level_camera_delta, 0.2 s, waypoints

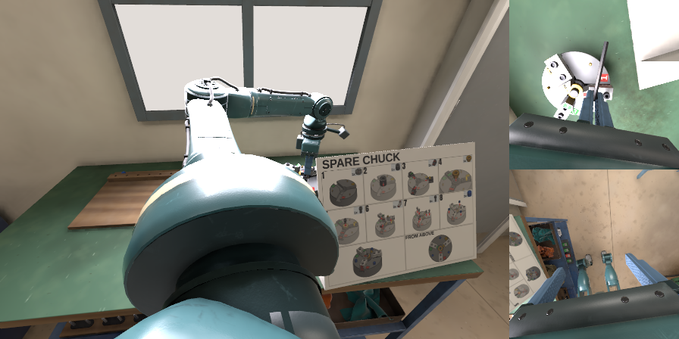R 452 156 -81, 0 100 0, 18 0 -98, 110. L 175 371 554, 2 100 0, -34 0 -94, 5. Base. Head 80 34. Camera 488, 0 56 83, 100 0 0

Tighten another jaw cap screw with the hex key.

R500500500 L499500499502535501495 B500500500 E500500
